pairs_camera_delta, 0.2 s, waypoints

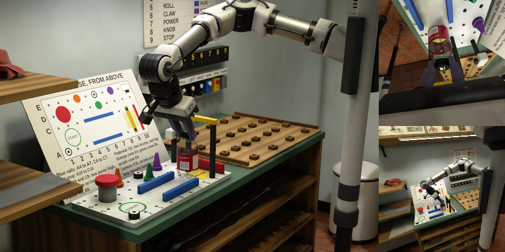R -9 20 1496, 31 70 64, -81 -16 56, 30. Base. Camera 568, 1 -96 -27

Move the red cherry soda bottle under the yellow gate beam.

position x=+10 y=+2 z=+15 rotation rx=-0.1 ry=+0.0 rz=+0.1 grip=-30
